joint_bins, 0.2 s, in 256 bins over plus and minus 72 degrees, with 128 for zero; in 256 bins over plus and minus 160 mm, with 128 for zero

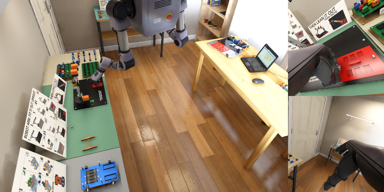R joints -8 14 136 10 -64 29, 473 -277 1247, 43 27 -86, 90 -22 38, 96, tips 15 -12 123, 26 105 124, 5 106 125, -16 106 122, -40 102 103. L joints -8 -5 70 -42 -65 104, 327 322 856, 0 -7 -100, -9 -99 7, 7, tips 15 -31 108, 22 -62 109, 5 -43 74, -11 -40 66, -27 -37 59. Torso joints 795. Base. Camera -959 763 1947, 59 -43 -69, -59 -81 0

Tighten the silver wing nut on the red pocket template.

128 128 128 128 128 128 255 128 128 128 128 128 128 128 128 128 128 128 128 128 128 128 140 128 117 139 105 162 19 128 128 128 128 128 128 128 128 128 128 128 128 128 128 128 128 128 128 128
